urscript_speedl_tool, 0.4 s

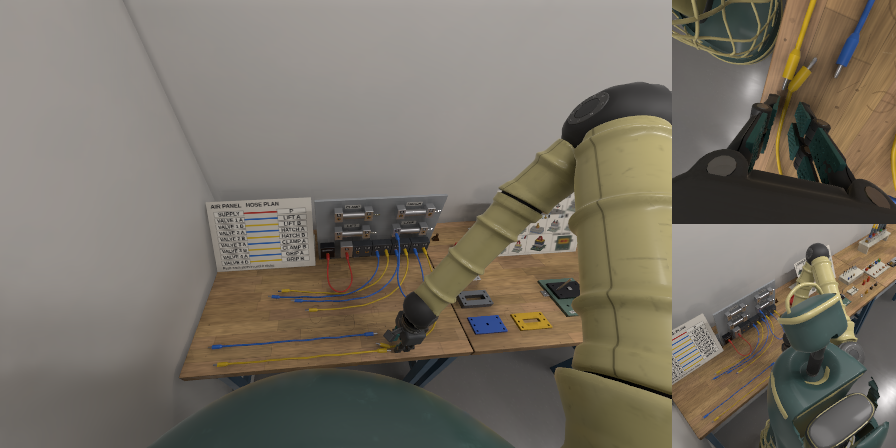R 211 779 270, -2 100 -1, -11 0 99, 24. Head 6 43. Camera 812, 0 68 73, 100 0 0

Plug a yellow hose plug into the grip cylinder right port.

speedl(in_tool([0.000, -0.002, 0.012, 0.00, 0.00, 0.00]), a=5)
rq_move(202)
set_head([0.00, 0.00])
